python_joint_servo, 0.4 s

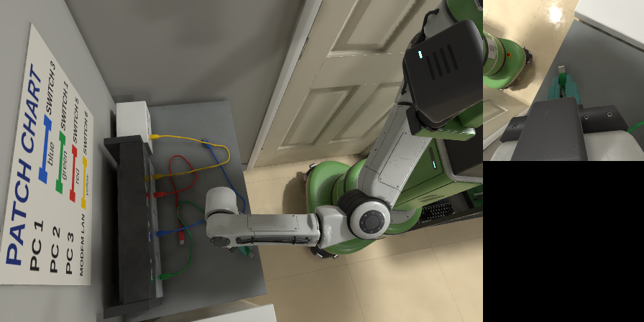R joints -78 54 84 76 -32 -108 -134, 670 345 42, -38 32 -87, 64 76 0, 13. Torso joints 540. Base. Camera 779 457 919, -9 -41 -91, -99 -4 12
arm.servo_j([-1.363, 0.937, 1.472, 1.325, -0.566, -1.882, -2.347])
arm.gripper.move(0.013)
torso.move(0.540)
base.move(0.000, 0.000, 0.000)

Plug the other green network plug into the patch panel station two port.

arm.servo_j([-1.352, 1.028, 1.562, 1.442, -0.578, -1.792, -2.098])
arm.gripper.move(0.000)
